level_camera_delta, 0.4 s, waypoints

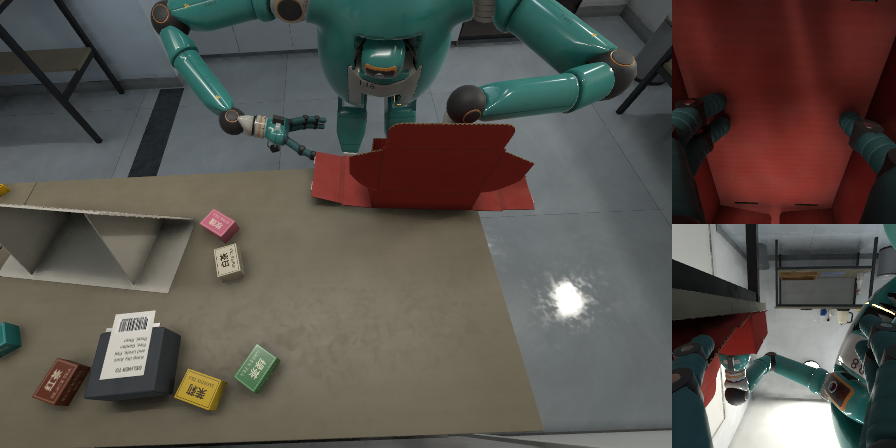R -73 671 679, 96 28 -3, 2 5 100, 122, tips 0 -70 147, 12 70 148, -12 70 148. L 221 671 525, -6 100 1, -6 0 -100, 93, tips 0 56 145, 12 -54 146, -12 -54 147. Base. Camera 1491, -3 86 51, 100 4 0

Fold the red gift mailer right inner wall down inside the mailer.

R500480480484488508455t500525503i500480503m500480503 L501508502497500502501t500499501i500499501m500500500 B500500500
